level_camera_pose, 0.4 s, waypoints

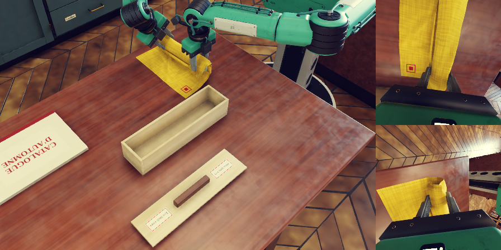R -68 870 1137, 43 81 40, 59 -59 55, 39. L 49 871 1013, 5 100 4, 73 -6 68, 39. Camera 922, 1 76 65, 100 -1 0
R483718534543581540559441555039 L512718503505600504573494568039

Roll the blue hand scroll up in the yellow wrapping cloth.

R485719536543581540559442555033 L514720505516598515571478566039
